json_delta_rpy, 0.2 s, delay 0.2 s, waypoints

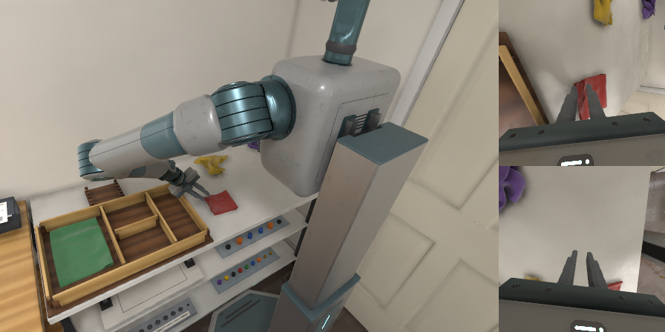R 579 -325 121, -22 13 -97, -91 33 25, 22. L 504 54 22, -8 -67 -74, -9 -74 67, 21. Base. Camera -319 550 855, 62 -56 -56, -60 -79 12

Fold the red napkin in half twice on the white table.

{"right": {"position": {"x": 0.0, "y": -0.4, "z": -0.1}}, "left": {"position": {"x": 2.8, "y": 17.5, "z": 7.0}, "rotation": {"roll": -0.3, "pitch": 0.4, "yaw": 0.3}}, "base": {"forward": 0.0, "left": -0.2, "turn_left": 0.0}}
